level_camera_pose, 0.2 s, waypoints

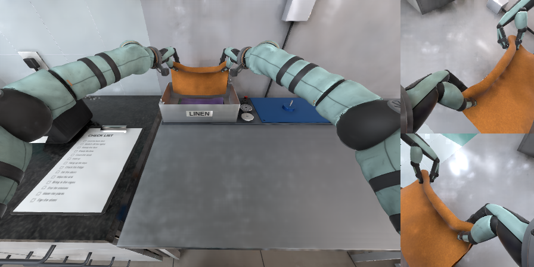R 90 184 595, -29 77 57, -34 -64 69, 5, tips 12 27 106, 16 44 106, 3 45 106. L -96 182 599, 29 77 57, -35 64 -68, 4, tips 12 -29 105, 14 -45 106, 3 -44 106. Base. Head 1 27. Camera 351, 0 69 72, 100 1 0
R522546399471577557466436569005t500500500i500500500m500500500 L476545400529577557465564432004t500500500i500500500m500500500 B500500500 E500500

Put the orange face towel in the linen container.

R522548399471577557466436569000t503523491i500485493m501491495 L476548400529577557465564432000t503479492i503515494m501508496 E501500
